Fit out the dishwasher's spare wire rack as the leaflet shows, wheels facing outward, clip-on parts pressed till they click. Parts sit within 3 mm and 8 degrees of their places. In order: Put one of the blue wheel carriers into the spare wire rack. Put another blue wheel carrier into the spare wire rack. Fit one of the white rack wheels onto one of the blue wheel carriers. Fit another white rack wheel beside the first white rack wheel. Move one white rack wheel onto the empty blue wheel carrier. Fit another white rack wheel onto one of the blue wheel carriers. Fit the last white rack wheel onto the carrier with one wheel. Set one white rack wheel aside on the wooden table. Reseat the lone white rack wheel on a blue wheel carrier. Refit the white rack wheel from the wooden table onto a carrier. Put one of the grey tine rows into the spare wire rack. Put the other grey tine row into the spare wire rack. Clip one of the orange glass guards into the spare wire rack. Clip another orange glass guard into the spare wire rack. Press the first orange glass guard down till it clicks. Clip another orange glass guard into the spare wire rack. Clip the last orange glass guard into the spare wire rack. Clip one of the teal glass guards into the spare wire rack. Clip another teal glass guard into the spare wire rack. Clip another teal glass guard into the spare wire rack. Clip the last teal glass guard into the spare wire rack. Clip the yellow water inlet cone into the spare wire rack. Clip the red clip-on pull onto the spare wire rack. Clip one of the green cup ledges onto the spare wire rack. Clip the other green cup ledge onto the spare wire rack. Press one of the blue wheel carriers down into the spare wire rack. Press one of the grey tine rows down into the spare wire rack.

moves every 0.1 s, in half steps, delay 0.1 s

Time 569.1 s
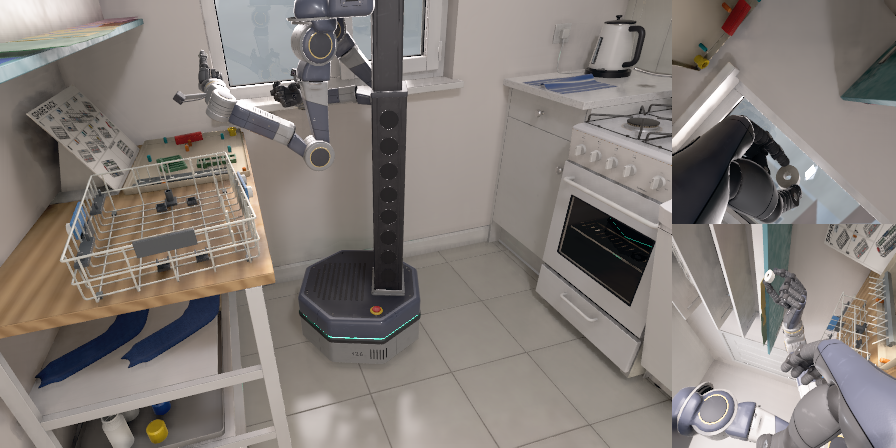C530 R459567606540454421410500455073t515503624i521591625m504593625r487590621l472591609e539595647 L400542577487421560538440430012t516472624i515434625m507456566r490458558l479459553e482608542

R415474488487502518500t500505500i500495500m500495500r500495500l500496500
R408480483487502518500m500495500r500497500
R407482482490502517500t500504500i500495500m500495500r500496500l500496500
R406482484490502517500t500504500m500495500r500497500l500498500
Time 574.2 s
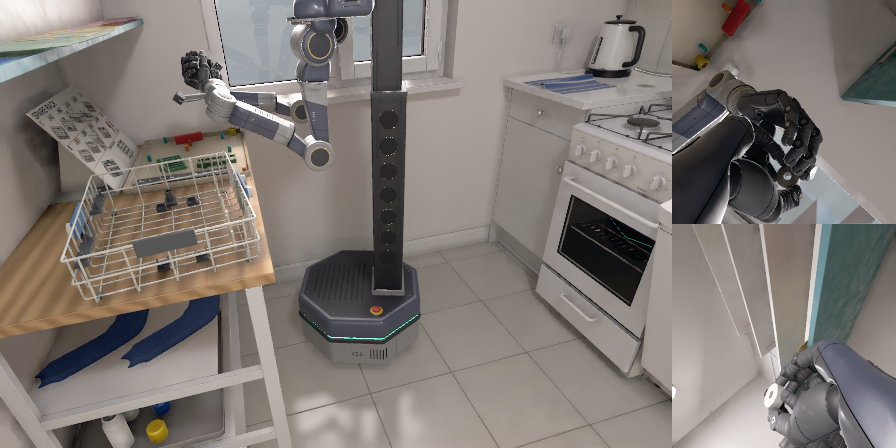C530 R399542579556454431419453465021t515530623i521567626m504565624r488562621l472564609e464600640 L399542577487421560538440430012t516472624i515434625m507456566r490458558l479459553e482608542

hold
Lt500498500i500502500
Lt500499500i500500501
Lt500502500i500499500
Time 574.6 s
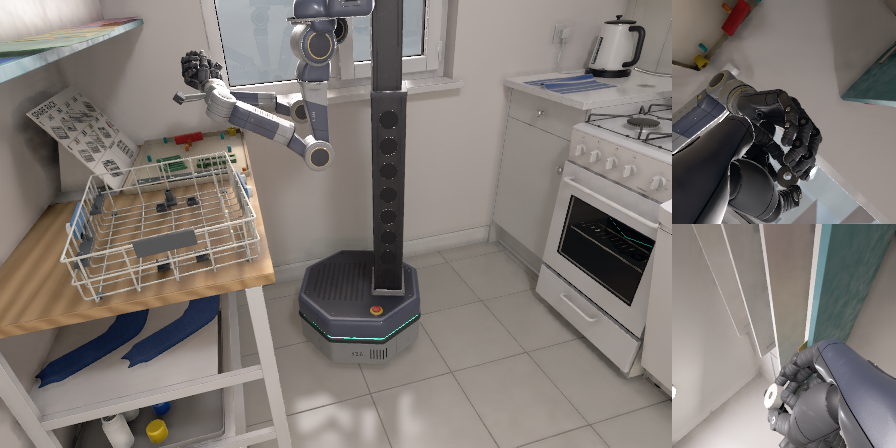C530 R399542579556454431419453465021t515529623i521567626m504564625r488561621l473564609e464600640 L400542577487421560538440430013t516472624i515433625m507456566r490458558l479459553e482608542

Lt500503500i500497500
Rt502509498l500499500 Lt500503500i500497499
Lt500503500
Lt500503500i500498500m500501504r500502503l500501502
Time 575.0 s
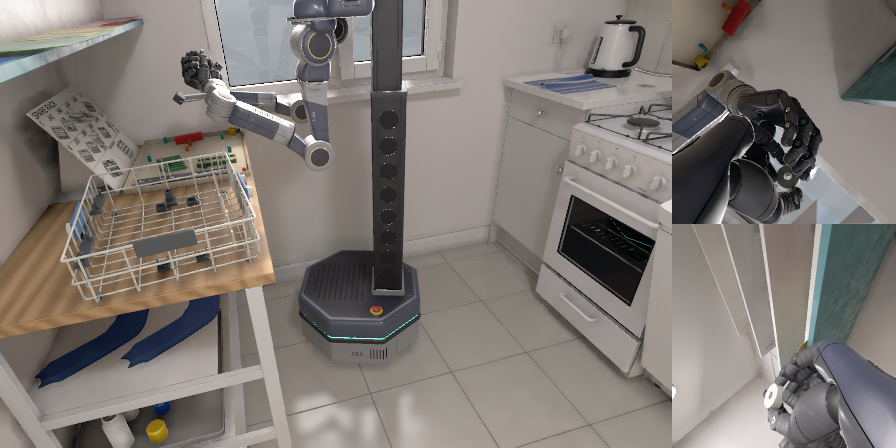C530 R399542579556454431419453465021t515530624i522567626m504564625r488561621l473563609e464600640 L400542577487421560538440430017t516475624i515431625m507456566r490458558l479459553e482608542

Lm499500506r500502504l500502503
Lt500502500i500498501m499500506l500501502
Lr500501503l500500502
L502500501m500500502r500500502l500500502
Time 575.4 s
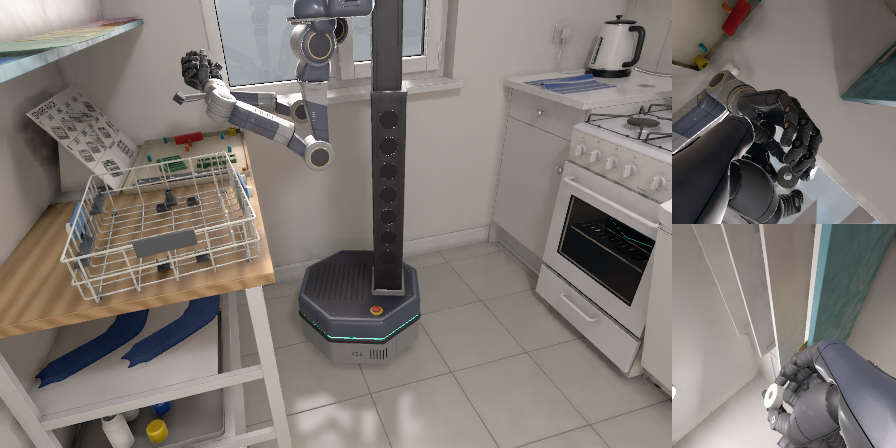C530 R399542579556454431419453465021t515530624i522567626m504564625r488561621l473563609e464600640 L400542577487421560538440430021t516478624i515428625m506456572r490460562l478461556e482608542

L503504499r500500502
L504508495m500500501r500500502l500500502
L504512491m500500501r500500502
L507518486
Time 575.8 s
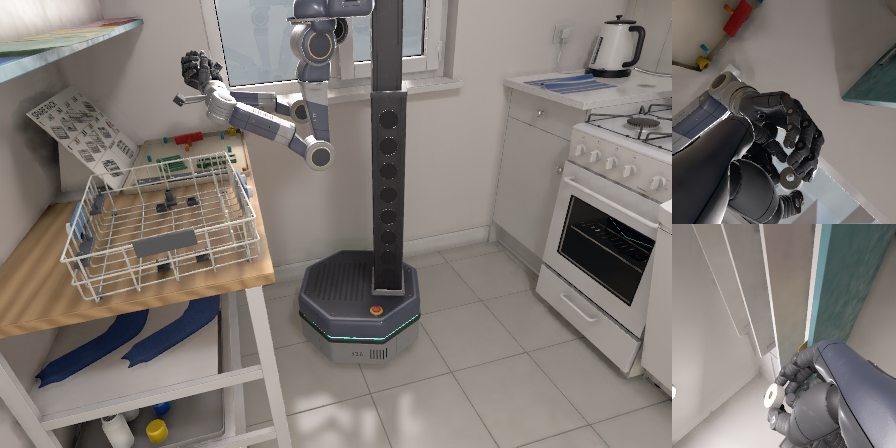C530 R399542579556454431419453465021t515530624i522567626m504564625r488561621l473563609e464600640 L400543576487421560538440430021t516478624i515427626m506457574r490460565l478461558e482608542

L508522479l501500501
L510520474
L513516468
L516508466
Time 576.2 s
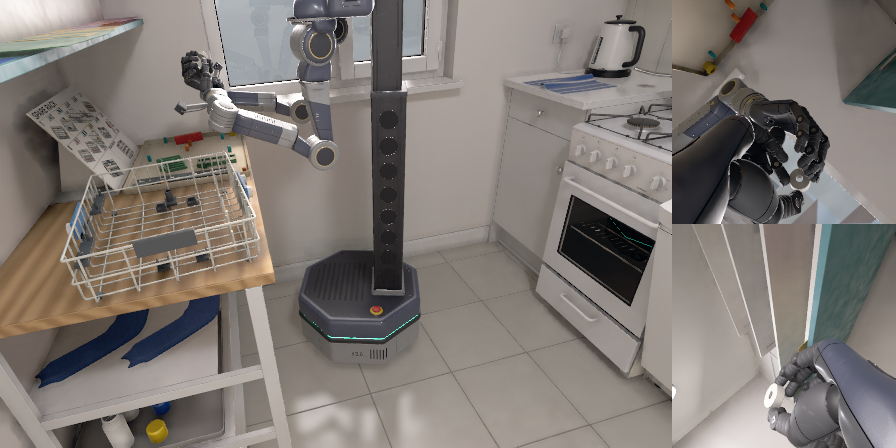C530 R399542579556454431419453465021t515530624i522567626m504564625r488561621l473563609e464600640 L401548571487421560538440430021t516478624i515427626m506457574r490460566l479461559e485608543

L520500463
Ri499490497m500499499r500499500 L517496470
L510496485
hold
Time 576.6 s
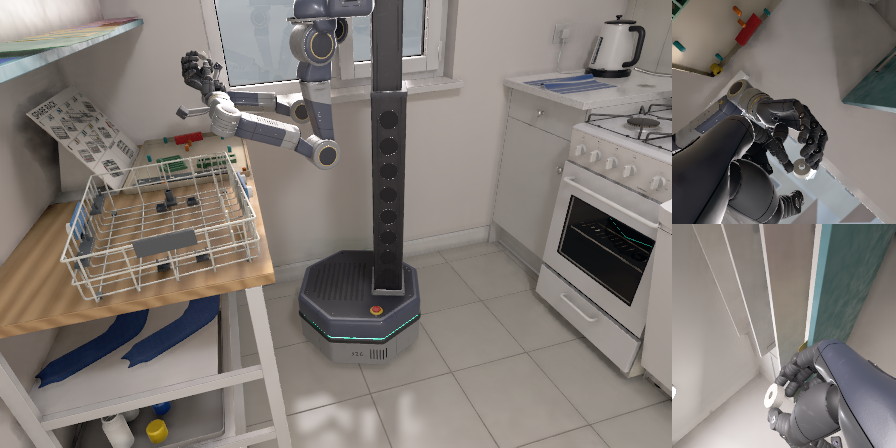C530 R399542579556454431419453465020t515529624i521567626m504564624r488561621l473563609e464600640 L404548564487421560538440430021t516478624i515427626m506457574r490460566l479461559e485608544

hold
L503500504
L502500501496500503500
L500502496492500507500
L497504488485500513500
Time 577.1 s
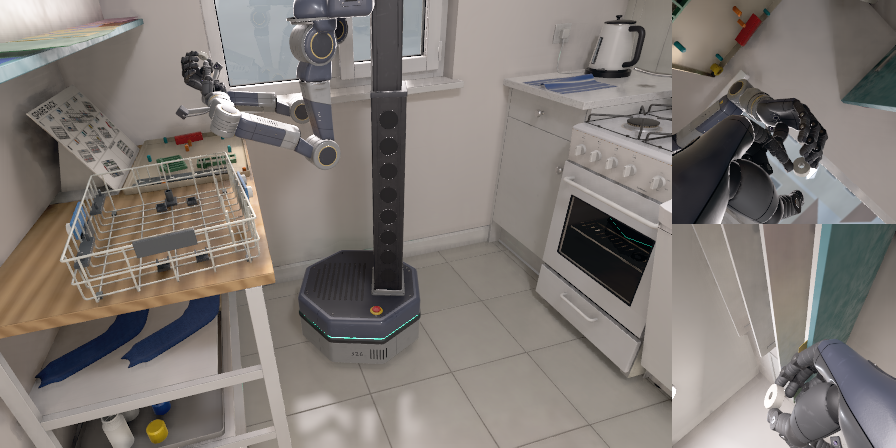C530 R399542579556454431419453465020t515529624i521566625m504563624r488560621l473563609e464600640 L404549564488422561539440430021t516478624i515427626m506457574r490460566l479461559e485608544

L495504482477502516500
Rt503510498m500500501 L494504480473502518500
L494506480473502520500
L495506482473502520500
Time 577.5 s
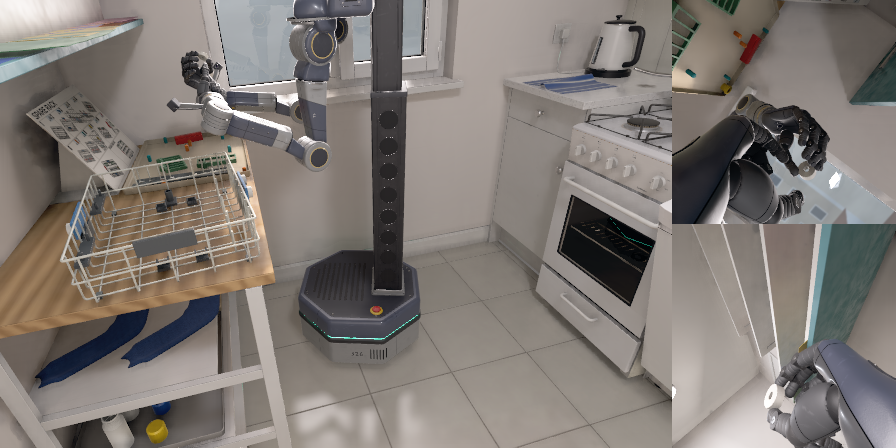C530 R399542579556454431419453465021t515529624i521566625m504563624r488560621l473563609e464600640 L403550561497431572545434439021t516478624i515427626m506457574r490460566l479461559e477607540

L495504482474502521500e467490466
L495504482474502521500
L497506483473502518500
L496504485473502518500
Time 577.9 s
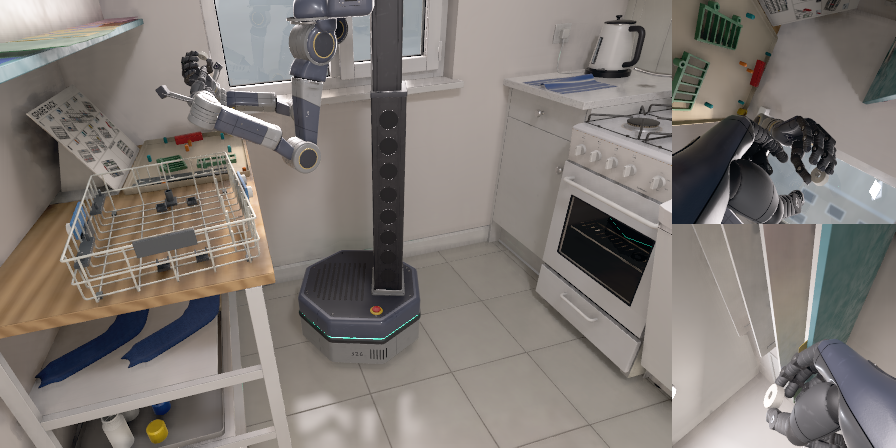C530 R399542579556454431419453465021t516529624i521566625m504563625r488560621l473563609e464599640 L402552557508447584555431452021t516478624i515427626m506457574r490460566l479461559e470605533

L496504485473502520500
Rt501510498i500492498 L494504484473500520500t500501500
L494502484473500520500e482484464
R504498502501502503500 L496502485473502520500e487484458
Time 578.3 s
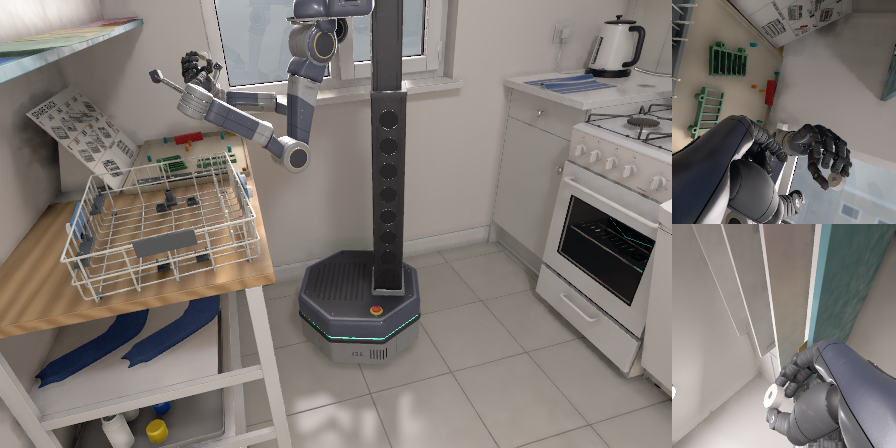C530 R399542579556454431419453465021t516529624i521566625m504563625r488560621l473563609e464599640 L401554553515467593564432466021t516478624i515427626m506457574r490460566l479461559e464603527

R504502502506506505500t501509498 L499504484473502520500e491484458
R503504504516510508500t502507498i499493499m500501500 L498504486473502520500e493484459
R503506504523512511500i499494499 L496504485473502518500e496482458
R505508504527514513500t502505499 L496504485475502519500i500499500e498482459
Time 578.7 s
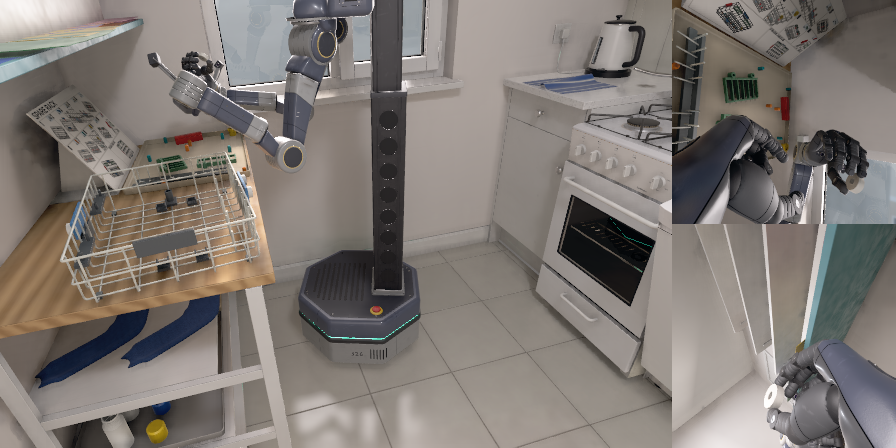C530 R399543579555460426419452466021t515529624i521567626m504563625r488560621l473563609e464600641 L400556550519490598574436478022t515479624i515427626m506457574r490460566l479461559e462599518

R505508503527514513500t501505499 L498504486474502521500e501482461
R504508502527514513500 L498502486473502520500e503480461
R504506502529514514500 L498502486473502520500e505478462
R504506500529514514500 L498504486473502520500e507480461
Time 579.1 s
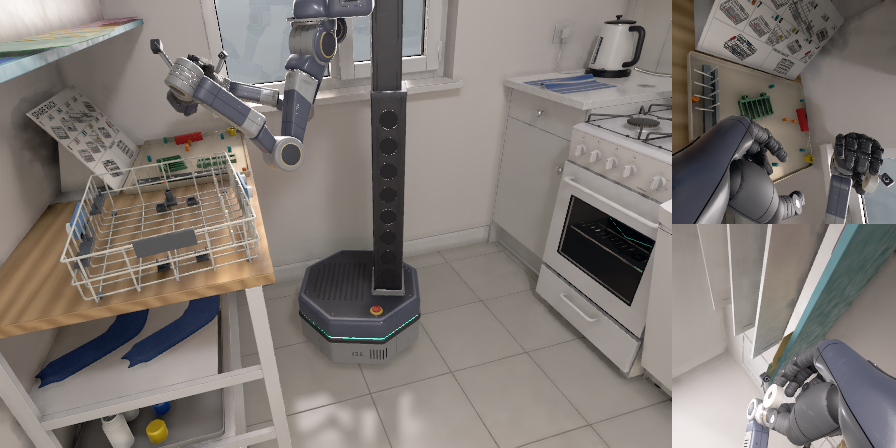C530 R399546578549481415420452464022t516528624i521567626m504564625r488560621l473563609e464600645 L399558546521512597583445489023t515479624i515426626m506457574r490460566l479461559e462595509

R504506500527514513500 L497506488473500520500e509480462
R504506500527516513500 L497504488473500520500e512480466
R504506500529516514500 L500504487474502521500e514478467
R505506498529514514500 L500504487475502519500e512482470
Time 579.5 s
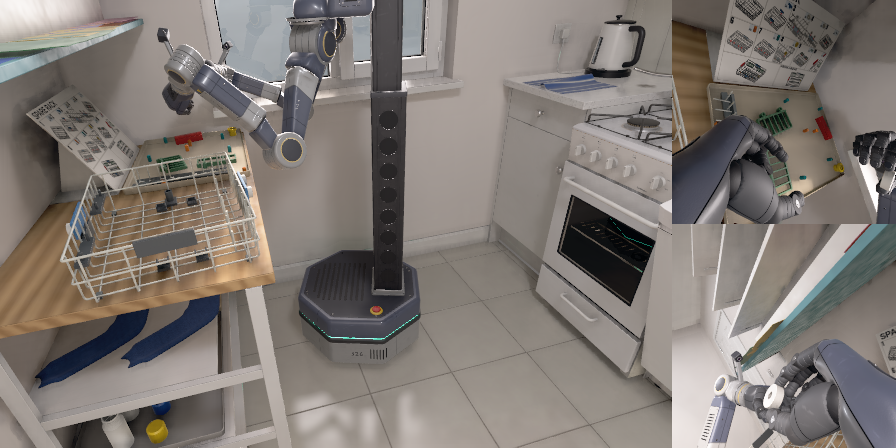C530 R399549578540505408421452463022t516528624i521567626m504564625r488560621l473563609e464600648 L398561542519535592590457498023t515479624i515426626m506457574r490460566l479461559e464590501

R505506498527514513500 L500504487473502518500
R505508498527514513500t500505499 L498504486473502520500
R505508498529514514500 L498506486473502520500
R505508498529514514500 L499504488473502520500t500501501
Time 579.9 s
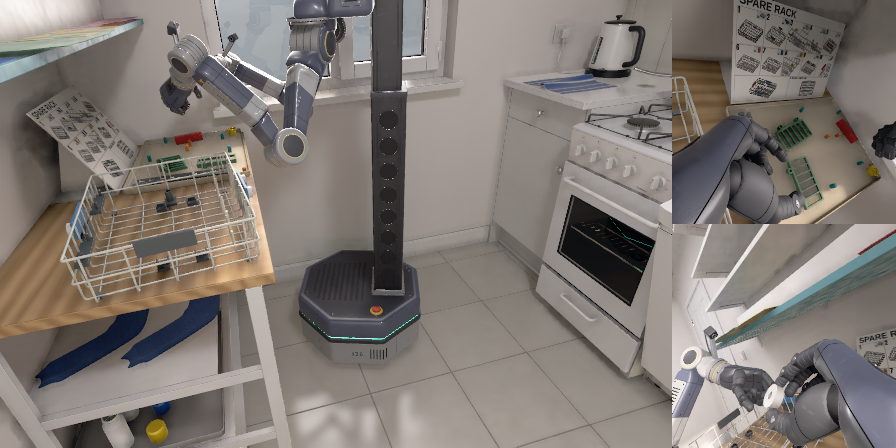C530 R399552577528528408421452461022t516528624i521567626m504564625r488560621l473563609e463600650 L397563538514555583596471504023t515479624i515426626m506457574r490460566l479461559e466587497

R507508499527514513500 L499504488473500520500
R507508499527514513500 L501506489474500521500t500501500
R505506498529514514500 L501506489475502519500
R504506497529514514500 L499504488473502518500
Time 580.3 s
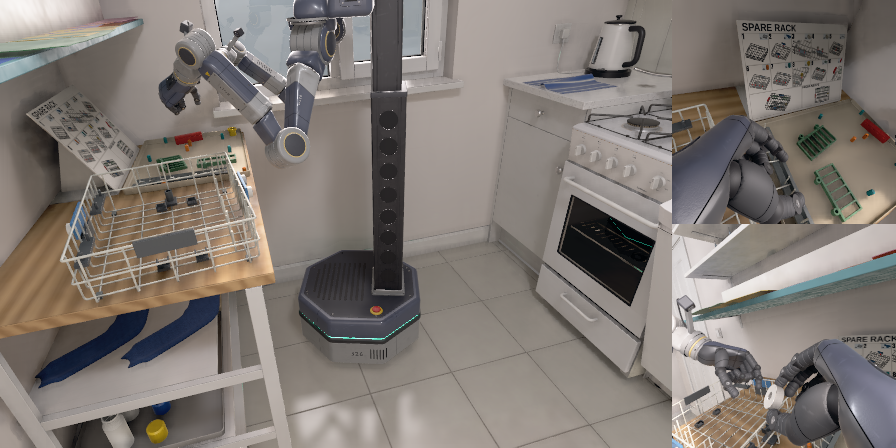C530 R399555576515549414422453459022t515528624i521567626m504564625r488560621l473563609e462599651 L396565535505572570599487507024t515480625i515426626m506457574r490460566l479461559e467587496

R506508496527516513500 L499504488473502520500
R508510497527516513500 L500506487473502520500
R508508497529514514500 L500508487473502520500
R507508495529514514500 L501508489473502520500e521508503
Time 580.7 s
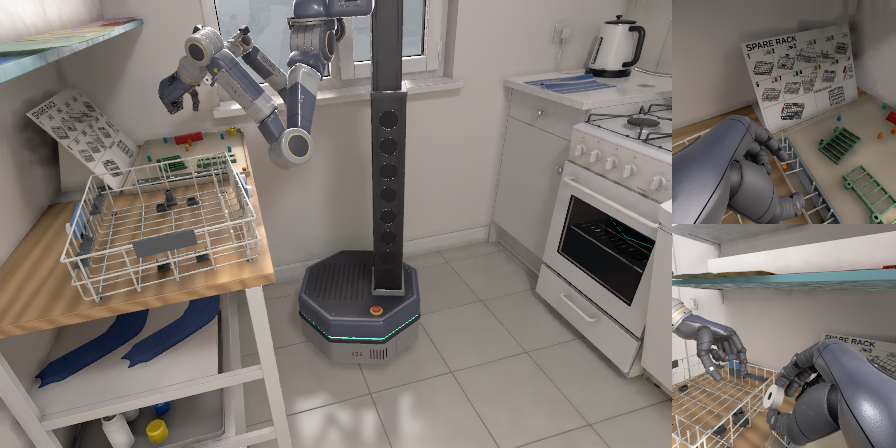C530 R399557576500567426422454459022t515528624i521566626m504564625r488560621l473563609e459598651 L394567531494584554600503507024t515480624i515426626m506457574r490460566l479461559e469588496

R505510494528514511500 L501508489473502520500
R505510494528514511500 L502506487474502521500
R506510496529514514500 L501508489474502521500
R506510496529514514500 L500510491473502518500
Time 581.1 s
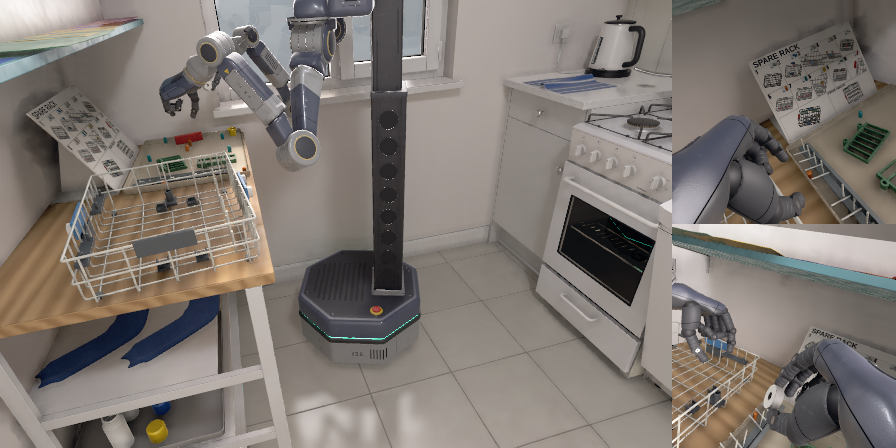C530 R400560575486581443421456457022t515528624i521566626m504564625r488560621l473563609e456595649 L394569527481591536598519503024t515480624i515426626m506457574r490460566l479461559e473590498

R506512496527514513500 L501510489473502518500
R505512494527514513500 L500508487473502520500
R505512494529514514500 L499508488473502520500
R507510495525514512500 L500508491476502517500
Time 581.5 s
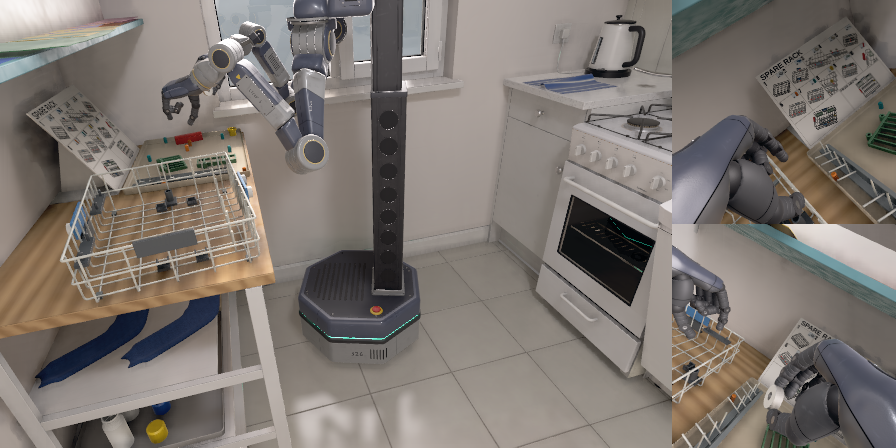C530 R400563574472589463421457457022t515528624i521566626m504564625r488560621l473563609e452593647 L393572524468593518594533496024t515480624i515426626m506457574r490460566l479461559e478595503

R506508496518510509500 L501506494482500514500
R504504497513506506500 L503504499489500510500
hold
hold
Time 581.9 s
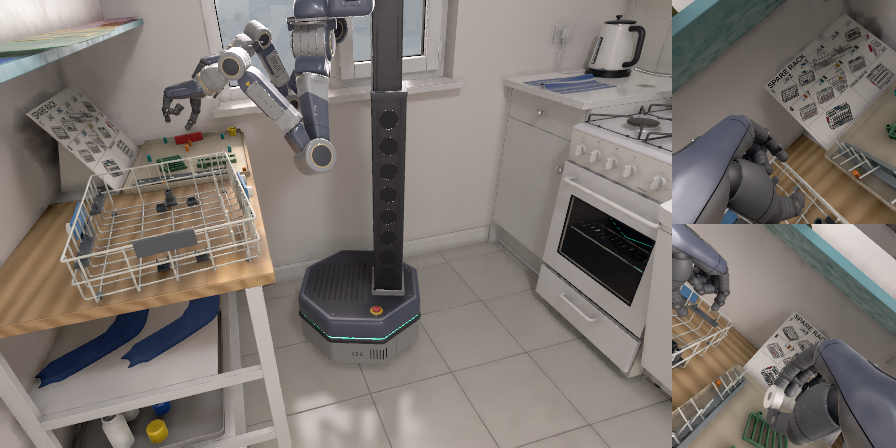C530 R400565574463591479421458456022t515528624i521566626m504564625r488560621l473563609e450591644 L392573522458591505590542490024t515480624i515426626m506457574r490460566l479461559e483599509

L502498501
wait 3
L503498504
hold
L503498504
L503498504
hold
hold
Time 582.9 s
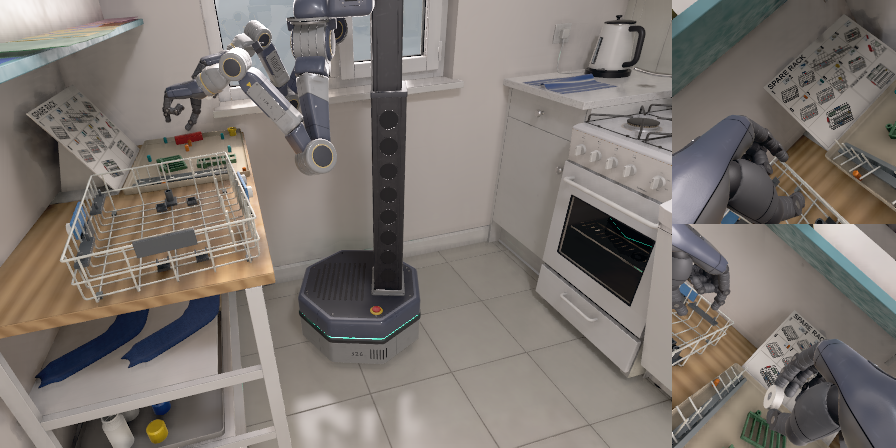C530 R400565574463591480421458456022t515528624i521566626m504564625r488560621l473563609e450591643 L392573522458591505590542490024t515480624i515426626m506457574r490460566l479461559e483599510

B500502504
B499507512
B498512522
B498516530
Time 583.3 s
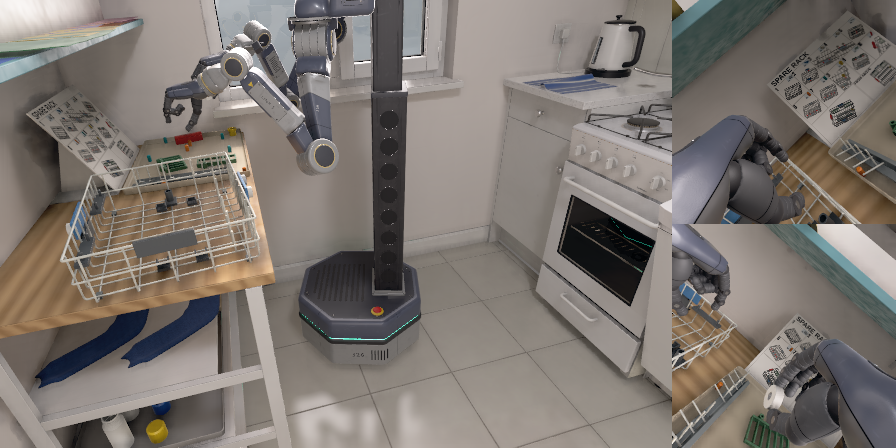C530 R400565570464591479422458455022t515528624i521566626m504564625r488560621l473563609e449591641 L394573518458591503590542492024t515480624i515426626m506457574r490460566l479461559e484599508

B497521538
R503500499 B496525546
B495529553
B495532560
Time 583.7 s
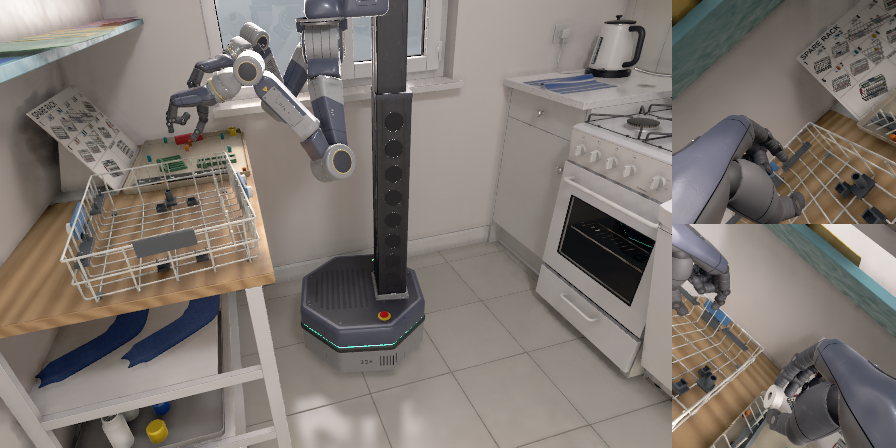C530 R405565546467591474428458445022t515528624i521566626m504564625r488560621l473563609e445591625 L405573494458591498591542503024t515480624i515426626m506457574r490460566l479461559e494599497

B494535565
B493538570
B492540575
B492541578
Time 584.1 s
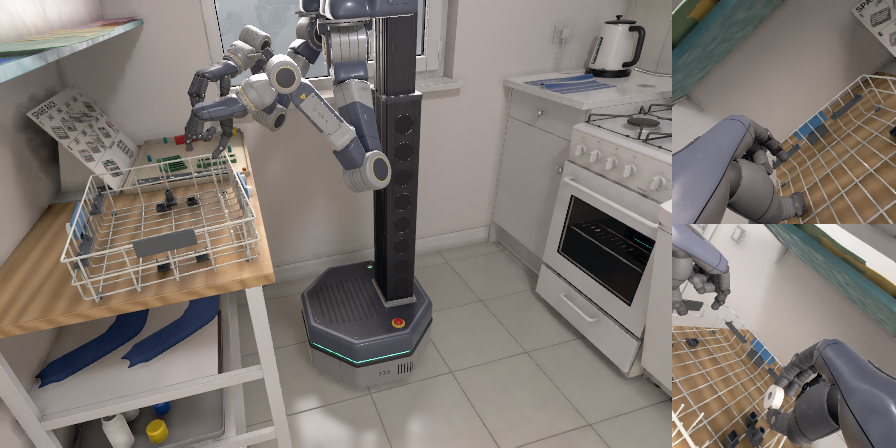C530 R418565510472591468440458432022t515528624i521566626m504564625r488560621l473563609e442591596 L429573458459591490588542522024t515480624i515426626m506457574r490460566l479461559e515599480

B492543580
B491544581
R501498503 B491544582
B492543582
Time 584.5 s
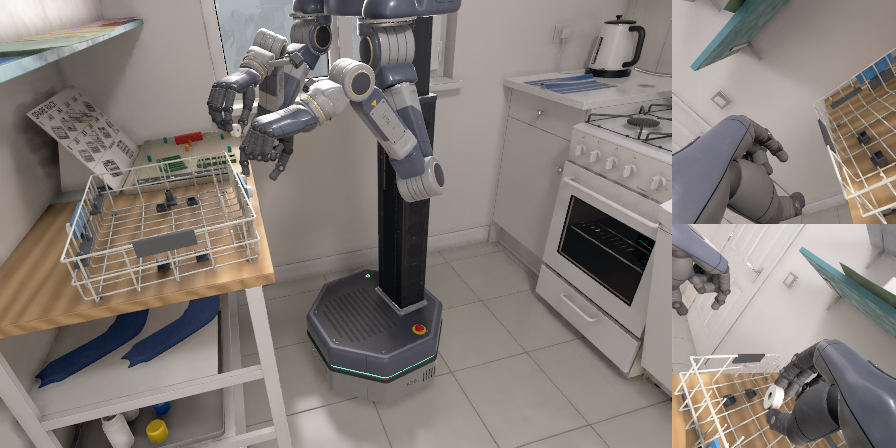C530 R444566471481591463459458419022t515528624i521566626m504564625r488560621l473563609e446591561 L467573423463591480580542542024t515480624i515426626m506457574r490460566l479461559e545599466

B492542580
B492541577
B493540573
B493537569
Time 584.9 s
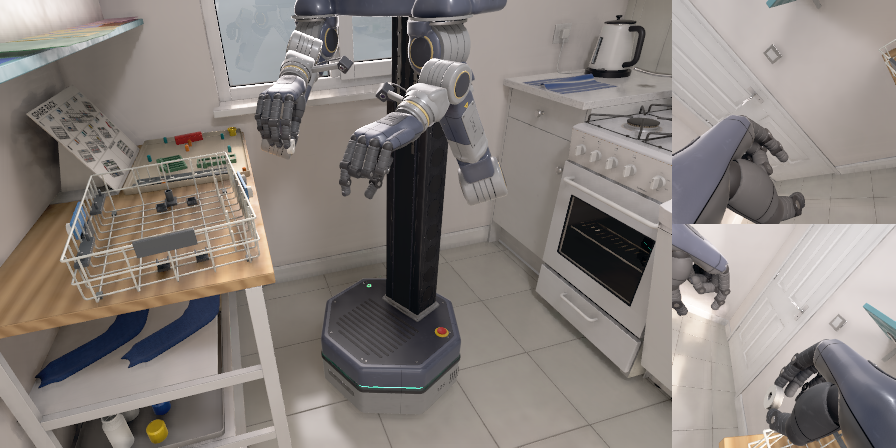C530 R478565440490591459480458412022t515528624i521566626m504564625r488560621l473563609e458591527 L512573399468591472568542560024t515480624i515426626m506457574r490460566l479461559e577599459

B494534563
B495531557
B495528551
B496523544
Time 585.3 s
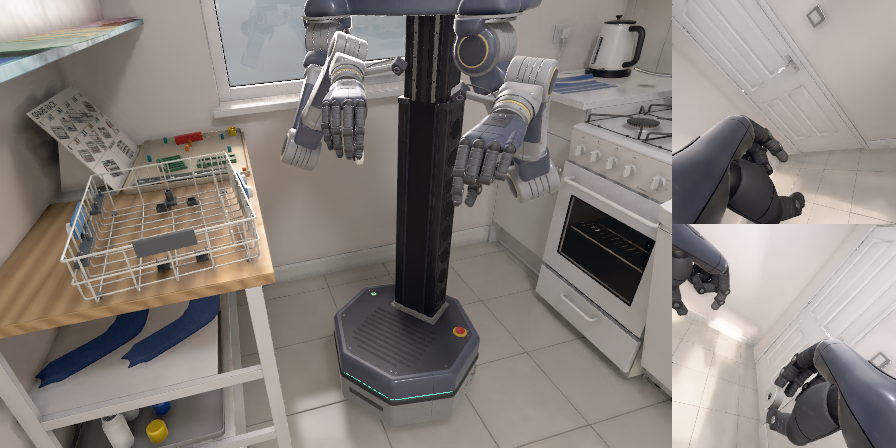C530 R509565422498591458496458409022t515528624i521566626m504564625r488560621l473563609e473591503 L550573388474591467555542572024t515480624i515426626m506457574r490460566l479461559e604599459

B497519536
B498515527
B499510519
B500505510
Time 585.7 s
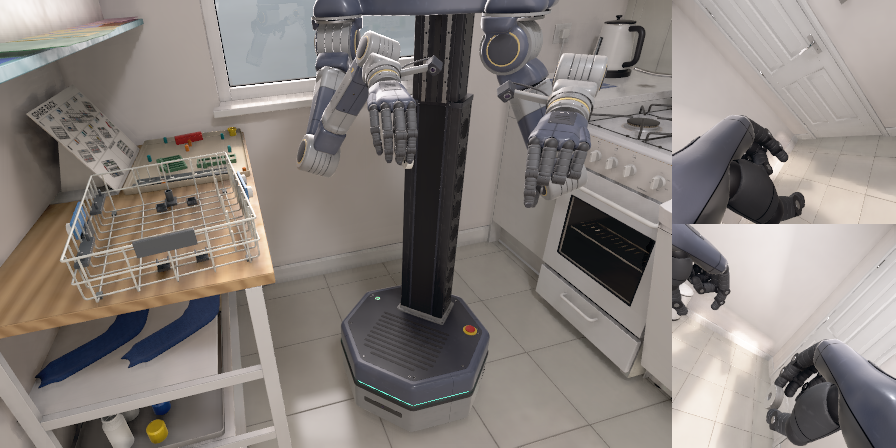C530 R527565415502591458506458409022t515528624i521566626m504564625r488560621l473563609e485591490 L571573385478591464548542577024t515480624i515426626m506457574r490460566l479461559e619599462

hold
hold
hold
hold
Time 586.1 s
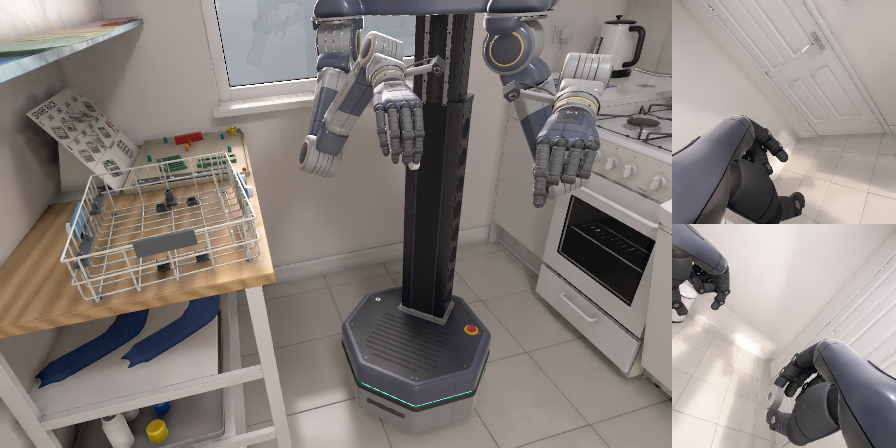C530 R528565414503591458506458410022t515528624i521566626m504564625r488560621l473563609e486591488 L572573385478591464547542578024t515480624i515426626m506457574r490460566l479461559e622599462

hold
R482502509
R460504518 L498498504
R437506525503498499500
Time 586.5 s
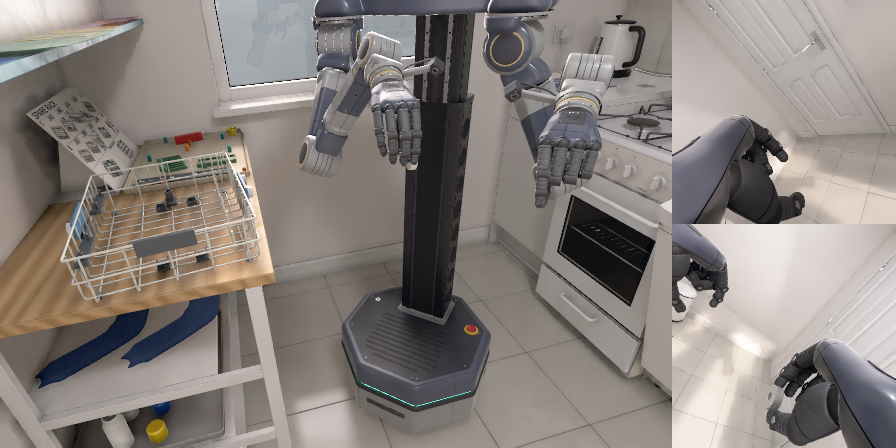C530 R526566415503591458507458410022t515528624i521566626m504564625r488560621l473563609e486591489 L573573385478591464547542578024t515480624i515426626m506457574r490460566l479461559e622599462

R424508528
R418510532503498499500
R418510532504496500500
R418510532
